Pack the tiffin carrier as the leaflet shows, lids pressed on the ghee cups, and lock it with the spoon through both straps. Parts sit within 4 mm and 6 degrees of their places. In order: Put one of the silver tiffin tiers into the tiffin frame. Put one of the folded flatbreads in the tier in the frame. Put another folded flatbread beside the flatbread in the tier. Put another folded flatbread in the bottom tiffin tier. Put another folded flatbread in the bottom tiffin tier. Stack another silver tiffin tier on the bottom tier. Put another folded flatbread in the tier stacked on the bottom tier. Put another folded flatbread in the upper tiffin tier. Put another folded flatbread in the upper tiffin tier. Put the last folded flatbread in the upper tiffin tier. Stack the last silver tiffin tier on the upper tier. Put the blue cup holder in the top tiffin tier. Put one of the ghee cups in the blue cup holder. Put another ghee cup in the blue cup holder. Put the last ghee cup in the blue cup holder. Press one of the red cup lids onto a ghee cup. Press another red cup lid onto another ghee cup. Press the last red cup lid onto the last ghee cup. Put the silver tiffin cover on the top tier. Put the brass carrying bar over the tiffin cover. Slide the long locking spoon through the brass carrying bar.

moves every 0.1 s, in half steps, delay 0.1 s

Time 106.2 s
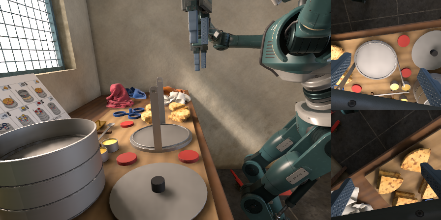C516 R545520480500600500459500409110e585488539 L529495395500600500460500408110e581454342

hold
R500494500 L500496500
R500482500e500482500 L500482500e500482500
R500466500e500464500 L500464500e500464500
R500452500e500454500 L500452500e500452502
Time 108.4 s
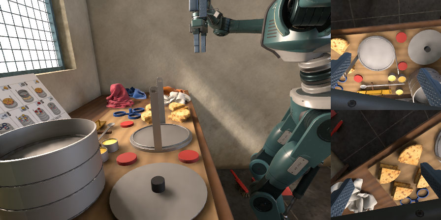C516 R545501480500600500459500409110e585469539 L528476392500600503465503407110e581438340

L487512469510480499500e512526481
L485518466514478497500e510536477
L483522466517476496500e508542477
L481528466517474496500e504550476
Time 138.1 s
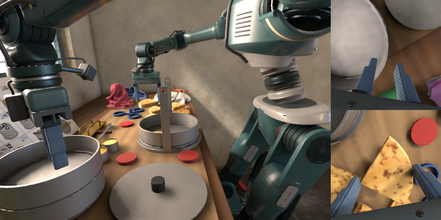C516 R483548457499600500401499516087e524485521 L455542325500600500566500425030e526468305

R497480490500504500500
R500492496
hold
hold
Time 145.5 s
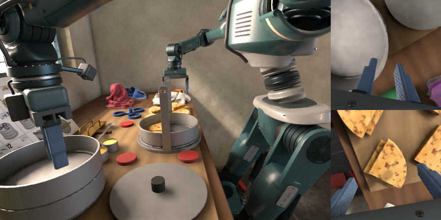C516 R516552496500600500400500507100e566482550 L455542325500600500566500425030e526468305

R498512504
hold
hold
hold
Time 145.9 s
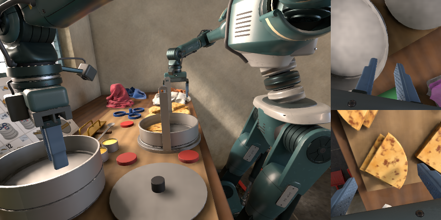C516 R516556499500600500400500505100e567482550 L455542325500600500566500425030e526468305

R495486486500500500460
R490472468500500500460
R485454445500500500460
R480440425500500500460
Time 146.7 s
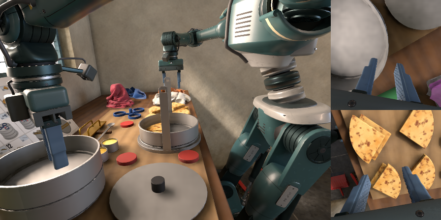C516 R509537475500600501400500505049e548481542 L455542325500600500566500425030e526468305

R475424401
R473422399
R477432401
R479446405
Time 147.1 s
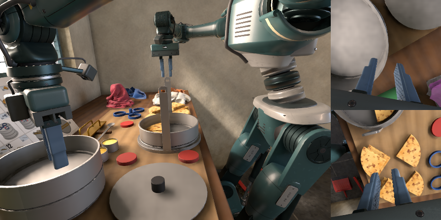C516 R504521453500600501400500506020e528476527 L455542325500600500566500425030e526468305

R477474409
R476500413e456492422
R478532425e467508434
R483556439e475524445
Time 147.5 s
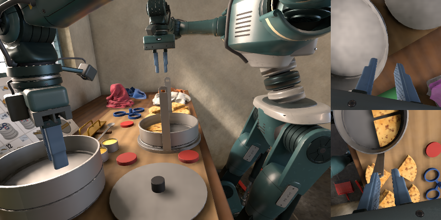C516 R499517434500600501400500506020e516472509 L455542325500600500566500425030e526468305

R487584451e484540457 Le502498500
R490602458
R490614468
R493614476
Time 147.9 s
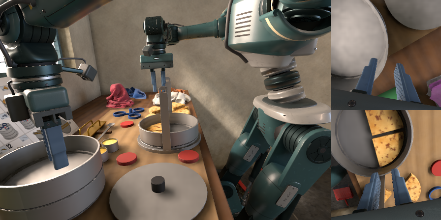C516 R497536424501600501400500506020e512479498 L455542325500600500566500425030e526468305

R499604484
R506592492
R504576498
R498560500
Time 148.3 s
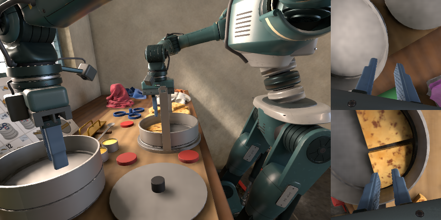C516 R497557421500600501400500506020e512490494 L455542325500600500566500425030e526468305

R496544500
R496530502
R498518502
R498510502
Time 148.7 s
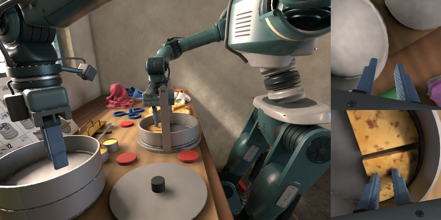C516 R496565421500600501400500506020e513495493 L455542325500600500566500425030e526468305

R498504500
hold
R496504498
R494504496
R494506496
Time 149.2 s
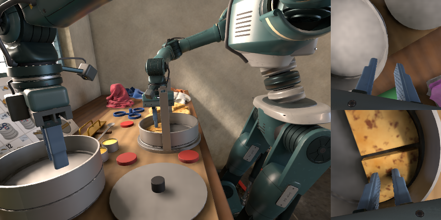C516 R496565421500600500400500506021e513496493 L455542325500600500566500425030e526468305

R496504498
R496502500
R496494500
R498476500
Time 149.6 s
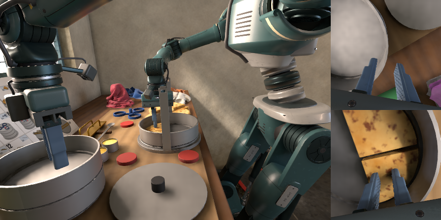C516 R495565421500600500400500506020e513496492 L455542325500600500566500425030e526468305

R502454500
R504432504
R504412508
R505394518
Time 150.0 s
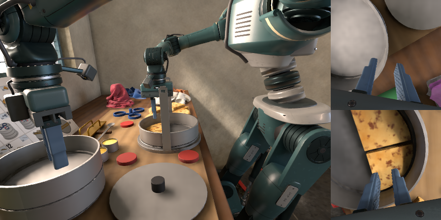C516 R495554421500600500400500506020e512491493 L455542325500600500566500425030e526468305

R508384530500500500540
R508384534500500498540
R506390536500500498540
R508406540500500500540
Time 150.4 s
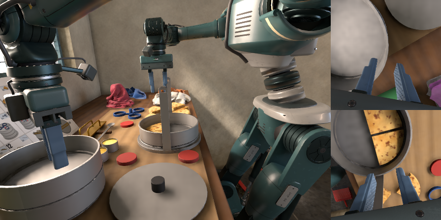C516 R497530427500600500400500506039e512480500 L455542325500600500566500425030e526468305

R512426547500500500540
R517454563502500498540
R520480579502500498539
R525510593
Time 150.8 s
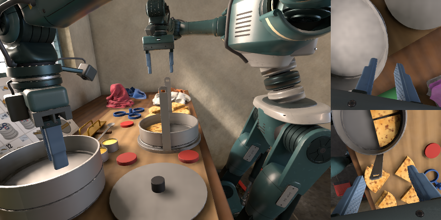C516 R500517439500600500400500506075e516472509 L455542325500600501566500425030e526468305

R527534599500498500500e563514591
R529556601
R529566601
R525570603
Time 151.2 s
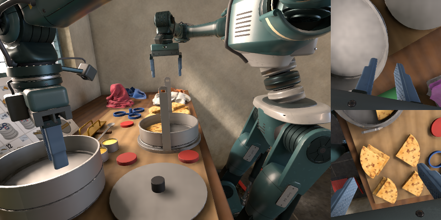C516 R505525459500600500400500505100e529475528 L455542325500600501566500425030e526468305

R521570605
R523570607
R525568605
R525566599
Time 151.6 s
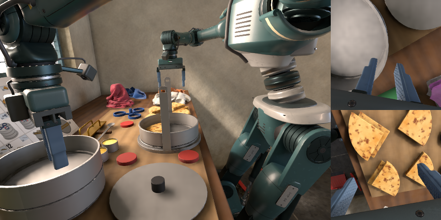C516 R511540482500600500400500505100e549481543 L455542325500600500566500425030e526468305

R525560589
R519552563
R512540535
R507528514
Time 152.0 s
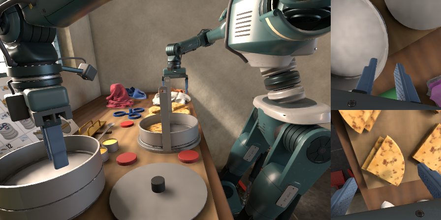C516 R515552498500600500400500505100e567482550 L455542325500600500566500425030e526468305

R502516504
R500506500
hold
hold
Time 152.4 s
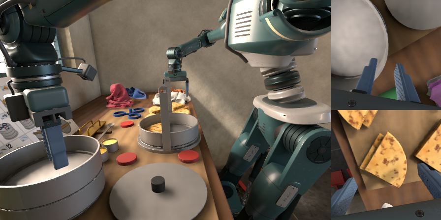C516 R516555499500600500400500505100e568482550 L455542325500600500566500425030e526468305

R502514500
R502532500
R500548500
R498552500
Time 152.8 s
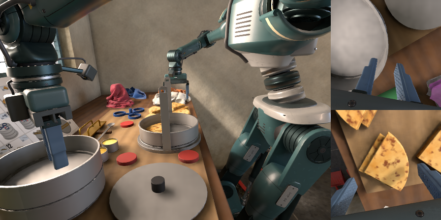C516 R516559499500600500400500505100e567483550 L455542325500600500566500425030e526468305

R498538498
R498520498500500500480
hold
R500502500
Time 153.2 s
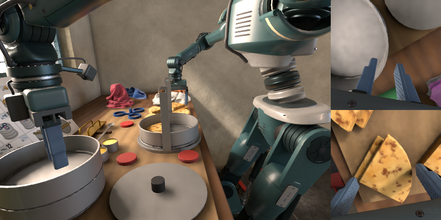C516 R515566499500600500400500505090e565486549 L455542325500600500566500425030e526468305

hold
hold
R498496500500498500500
R492490496500496500490
R475478483500488500500e474494493
